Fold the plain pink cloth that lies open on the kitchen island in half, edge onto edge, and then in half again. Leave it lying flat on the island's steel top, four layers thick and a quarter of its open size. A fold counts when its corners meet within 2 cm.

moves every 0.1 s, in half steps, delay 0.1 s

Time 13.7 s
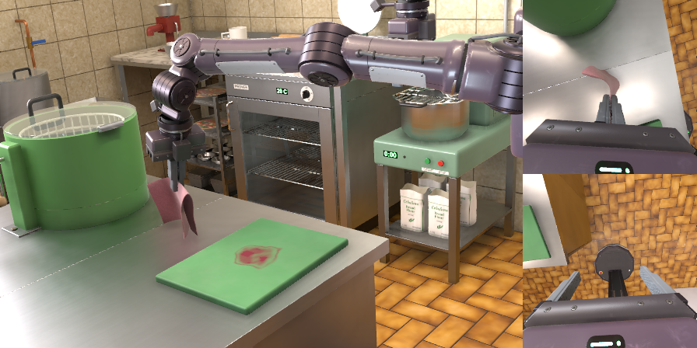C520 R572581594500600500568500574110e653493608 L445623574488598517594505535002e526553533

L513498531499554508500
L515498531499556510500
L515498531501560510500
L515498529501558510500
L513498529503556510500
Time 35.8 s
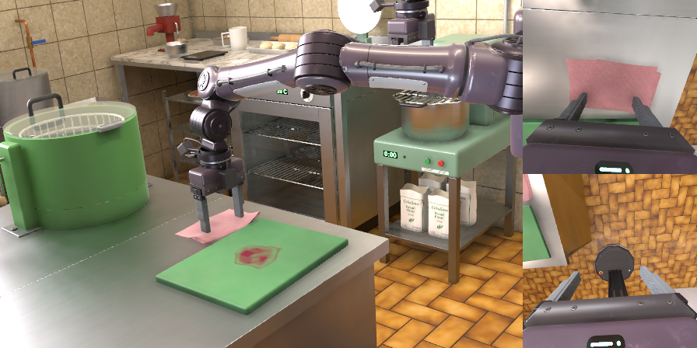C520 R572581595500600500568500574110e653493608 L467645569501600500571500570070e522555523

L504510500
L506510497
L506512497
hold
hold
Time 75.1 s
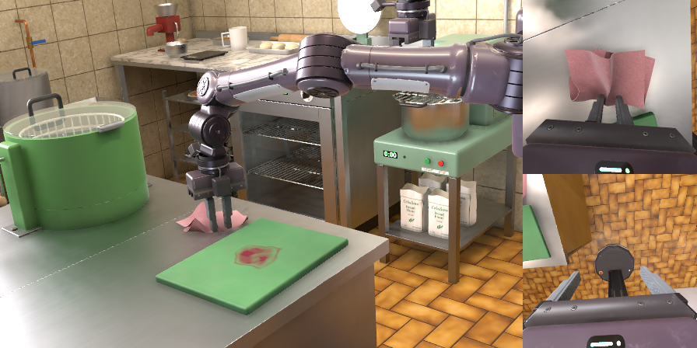C520 R572581594500600500568500574110e653493608 L466646568500600501591500541021e522556522

hold
hold
hold
L504508498498500500508
hold
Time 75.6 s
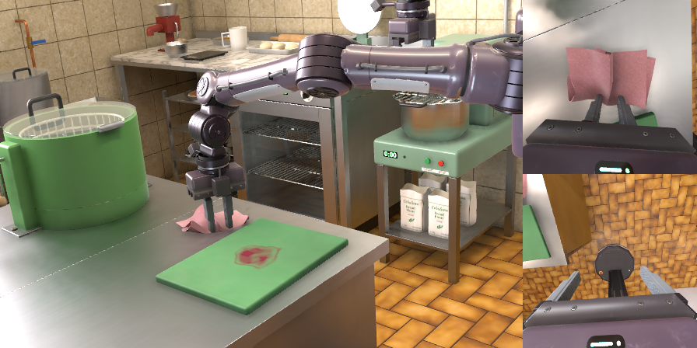C520 R572581594500600500568500574110e653493608 L465646568499600501591500541033e522556522

hold
hold
L506504497
L506496497
L506488497
L506482499
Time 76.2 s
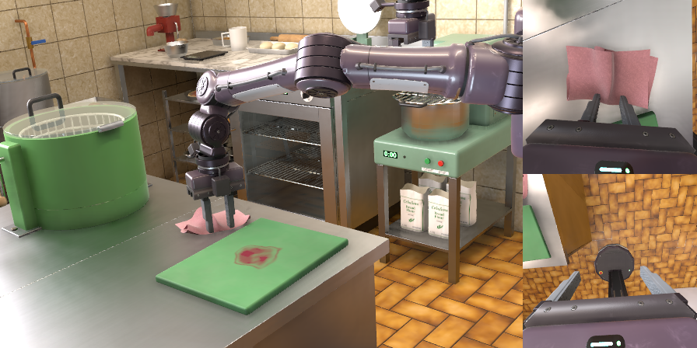C520 R572581595500600500568500574110e653493608 L465645567500600500591500541035e522555521

L506482499
hold
L504496500
hold
hold
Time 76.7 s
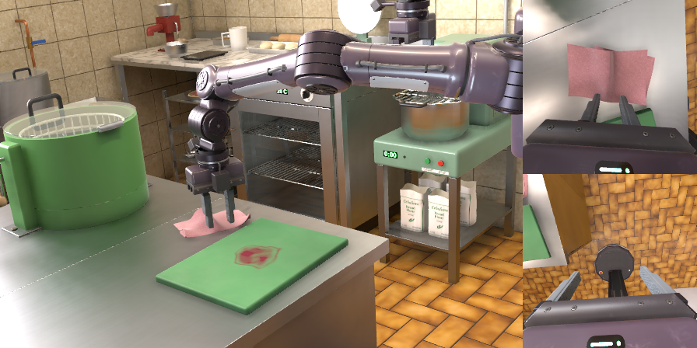C520 R572581594500600500568500574110e653493608 L466643568500600500591500541035e522554521

L504498498500500500523
hold
hold
hold
hold
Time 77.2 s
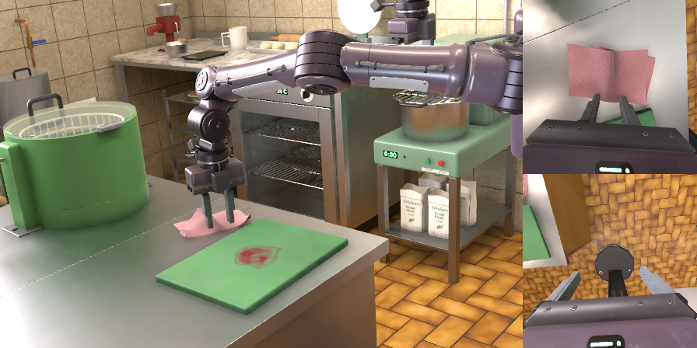C520 R572581594500600500568500574110e653493608 L466643567500600500591500541051e522554521

hold
hold
hold
L501498508500502500500
L492498521500510500500
L487498532500516500500e522520578
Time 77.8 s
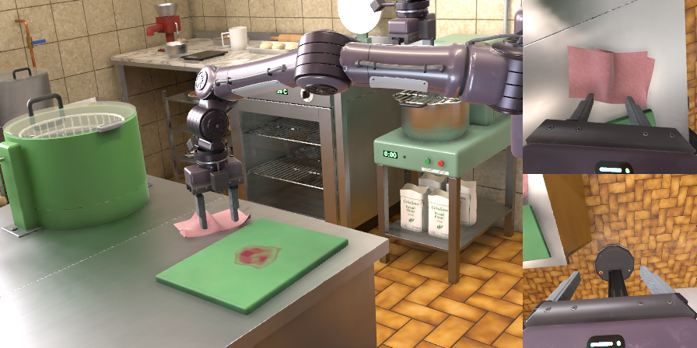C520 R572581594500600500568500574110e653493608 L464643569500600500592500538058e523555526

Re494502499 L484498538500520500500e533534599
L486496538500518500500e533538589
L493494529500512502500e524524552
L499496514502506502500
L506510499
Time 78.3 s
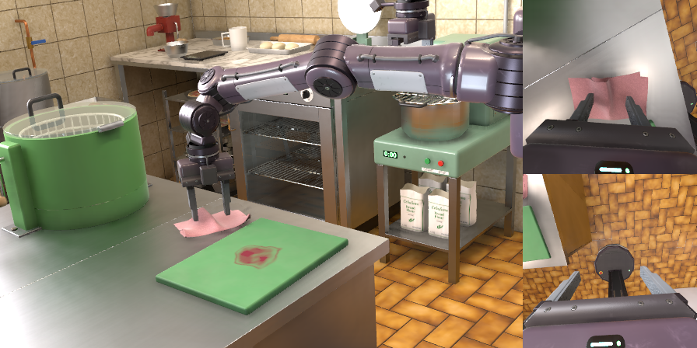C520 R572581595500600500568500574110e653493608 L460643578500600500597500525058e529561542

L506518495
L506520497
L506514499498500500508
hold
Le507518509
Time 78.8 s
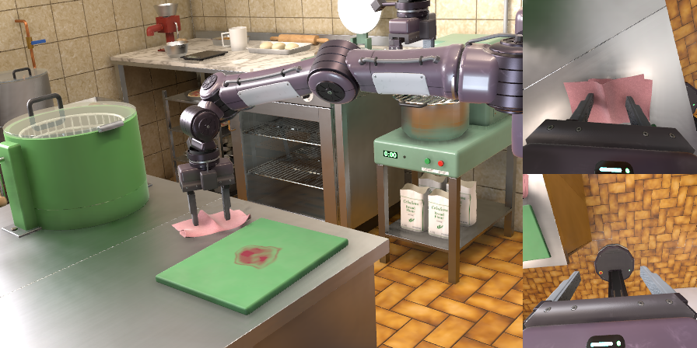C520 R573581594500600500568500574110e653493608 L460645578499600500597501526059e529563543

hold
hold
hold
L508510495500502498507
hold
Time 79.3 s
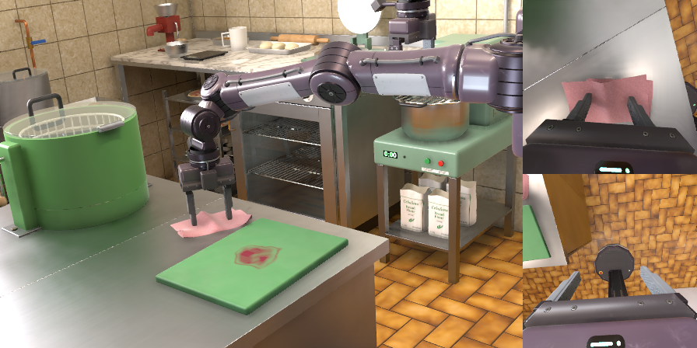C520 R573581594500600500568500574110e653493608 L460645578499600500597501525072e530564543

L508510495500500498500
hold
L508502495
L508486495
L507476493500498498496e500492502
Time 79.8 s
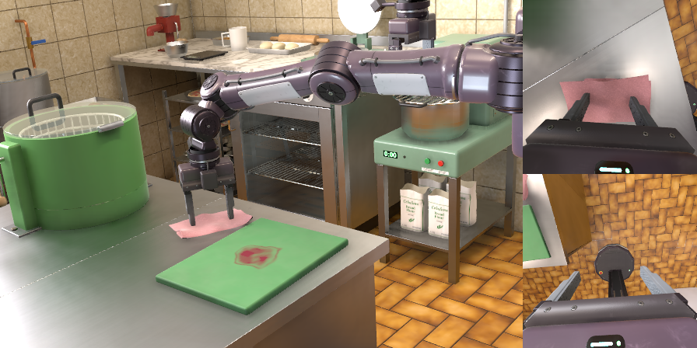C520 R572581595500600500568500574110e653493608 L460644578500600500597500525073e529563543

L509474489500496500500e500492498
L516482478500490500500e487480475
L525488467500482500500e478468442
L526490463500480500500e472468428
L524490465500482500500
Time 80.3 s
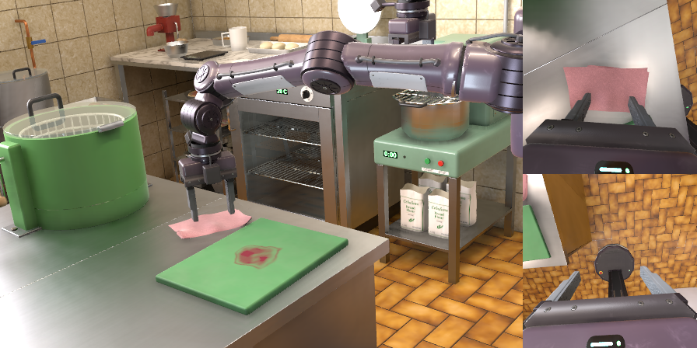C520 R572581594500600500568500574110e653493608 L463640572500600500593500536068e525555531

L520494476500488500500
L511496491498494500500
hold
L506498501500500500500
hold
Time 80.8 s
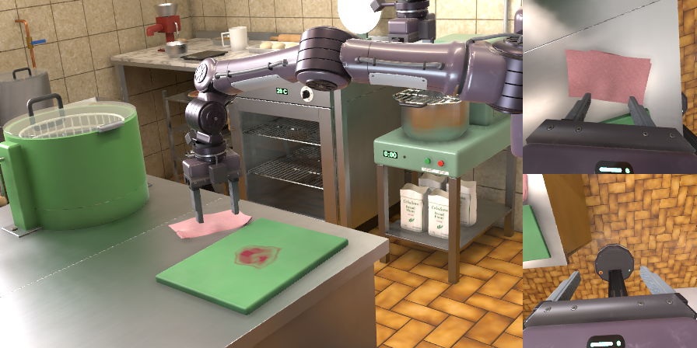C520 R572581595500600500568500574110e653493608 L465640570500600500591500542068e523553525

hold
L504514504500506500500
L507530511500512500500
L507530509500510500500
L504520504
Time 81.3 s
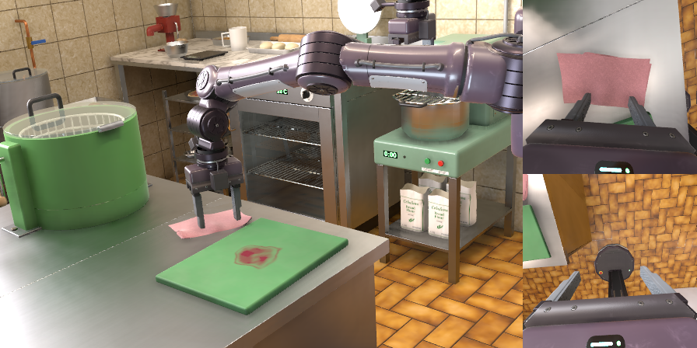C520 R572581594500600500568500574110e653493608 L465645571500600500593500536068e523556527

L504514500
L506512497
hold
L504512498498500500491
hold
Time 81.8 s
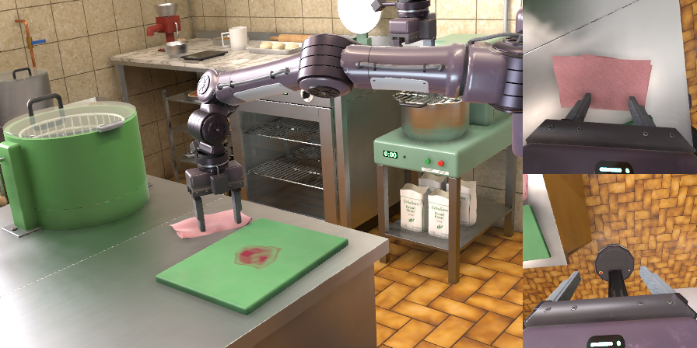C520 R573581594500600500568500574110e653493608 L465646571500600501593500536068e523557527

hold
hold
hold
hold
L504514498498500502492
hold
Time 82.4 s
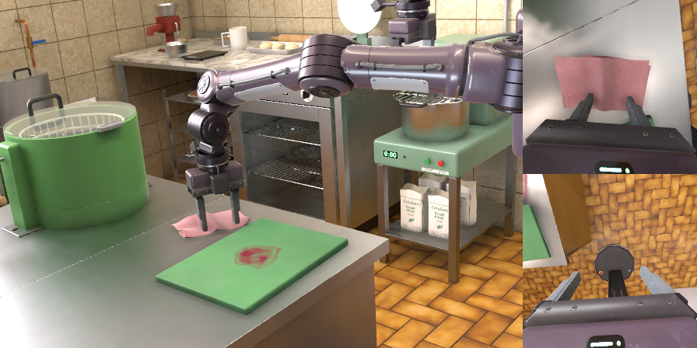C520 R573581594500600500568500574110e653493608 L465646571500600501593500536054e523557527

hold
L504514496498500500500
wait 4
L504512496498500500494
hold
hold
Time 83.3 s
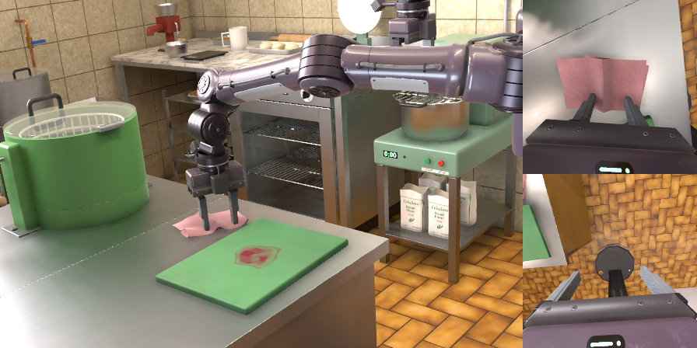C520 R572581594500600500568500574110e653493608 L465646571500600501593500536052e523557527

hold
hold
hold
L504512496498500502493
hold
